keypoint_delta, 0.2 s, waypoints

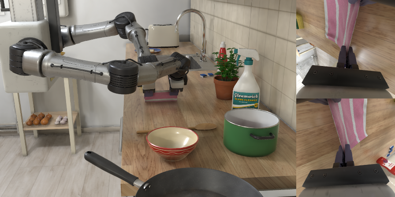R 106 449 1430, -8 87 49, -7 -49 87, 4. L -7 448 1419, 0 87 50, 7 50 -87, 5. Base. Camera 1415, -1 32 95, 100 2 0

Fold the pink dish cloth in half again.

R503530462499485527500486517 L502529462499487527500488517 B500500500
